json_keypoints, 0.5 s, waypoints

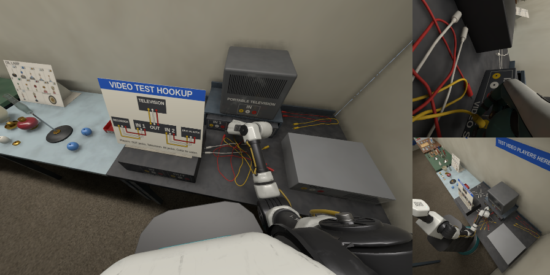R 552 -250 43, 53 -24 -81, 41 91 0, 8, tips 15 30 124, 15 64 126, 6 43 74, -10 40 66, -22 39 60. Base. Head -9 52. Camera 78 -15 661, 59 -9 -80, -15 -99 0
{"arm": {"points": [488.2, -220.8, 140.8, 545.9, -262.7, 43.2, 557.5, -236.7, 43.1], "thumb": [15.2, 30.1, 124.5], "index": [15.3, 64.1, 125.7], "middle": [6.3, 43.1, 73.6], "ring": [-10.3, 40.3, 65.9], "little": [-21.7, 38.8, 59.6]}, "base": [0.0, 0.0, 0.000], "head": [-0.151, 0.900]}

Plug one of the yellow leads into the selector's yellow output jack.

{"arm": {"points": [488.0, -220.4, 141.9, 547.2, -258.9, 44.3, 555.9, -239.7, 44.3], "thumb": [15.2, 35.1, 124.5], "index": [16.3, 58.1, 125.7], "middle": [6.2, 43.2, 73.8], "ring": [-10.4, 40.2, 65.9], "little": [-21.5, 38.8, 59.6]}}
